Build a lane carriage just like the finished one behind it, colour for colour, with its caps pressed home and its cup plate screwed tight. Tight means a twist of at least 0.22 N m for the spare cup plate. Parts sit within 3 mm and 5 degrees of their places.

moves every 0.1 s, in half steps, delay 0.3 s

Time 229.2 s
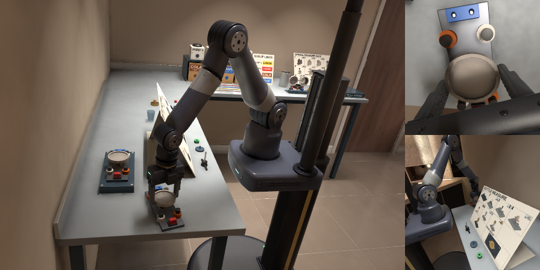C525 R485659453500600500585500553078e522529480

R500508504502516499500
R500510504502516499500
R500510504502516499500
R500508504502516499500
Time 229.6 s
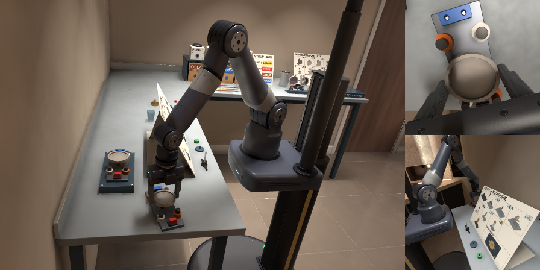C525 R485659453500600500590500543078e522529480

R501508504500516500500
R501508504500516500500
R501510504502516499500
R501508504502516499500
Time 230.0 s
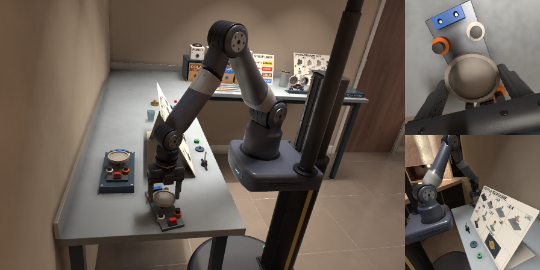C525 R485659453500600500595500532078e522529480

R501508504500518500500
R501508504500516500500
R501510504500516500500
R501510504500516500500
